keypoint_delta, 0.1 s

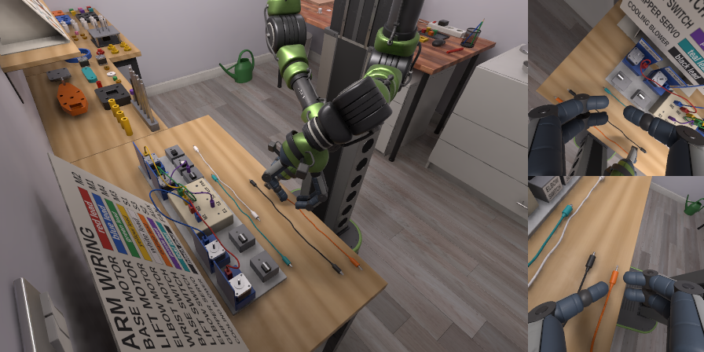R 38 651 688, -40 75 52, 52 -28 80, 18, tips 0 -18 130, 12 17 131, -12 17 131. L 64 475 411, -16 96 -25, -95 -9 29, 17, tips 0 18 130, 12 -17 130, -12 -16 130. Base. Camera 1502, 1 70 72, 100 -2 0

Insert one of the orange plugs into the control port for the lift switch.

R498504501499502497503500504t500500500i500500500m500500500 L500500500496500501504500499t500500500i500500500m500500499 B500500500
